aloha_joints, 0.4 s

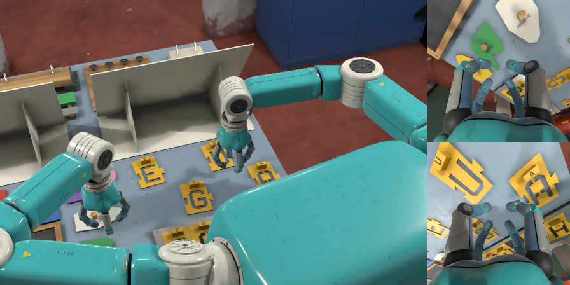R joints 84 23 -73 85 84 -88 -97, 451 -13 60, 0 0 -100, -99 10 0, 37, tips 0 -25 123, 25 0 123, 0 25 123, -25 0 123. L joints 63 83 -59 124 -87 85 48, 376 337 101, 1 -1 -100, 99 -13 1, 37, tips 0 25 123, 25 0 123, 0 -25 123, -25 0 123. Torso joints 430. Camera -413 436 1072, 65 -30 -70, -42 -91 -1
[1.101, 1.453, -1.024, 2.169, -1.522, 1.489, 0.840, 0.29, 0.000, 0.025, 0.123, 0.025, 0.000, 0.123, 0.000, -0.025, 0.123, -0.025, 0.000, 0.123, 1.467, 0.404, -1.271, 1.478, 1.474, -1.544, -1.688, 0.29, 0.000, -0.025, 0.123, 0.025, 0.000, 0.123, 0.000, 0.025, 0.123, -0.025, 0.000, 0.123, 0.430]

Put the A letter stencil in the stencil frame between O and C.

[1.102, 1.454, -1.024, 2.168, -1.521, 1.489, 0.839, 0.30, 0.000, 0.026, 0.123, 0.026, 0.000, 0.123, 0.000, -0.025, 0.123, -0.025, 0.000, 0.123, 1.416, 0.620, -1.273, 1.670, 1.495, -1.536, -1.675, 0.29, 0.000, -0.025, 0.123, 0.025, 0.000, 0.123, 0.000, 0.025, 0.123, -0.025, 0.000, 0.123, 0.429]
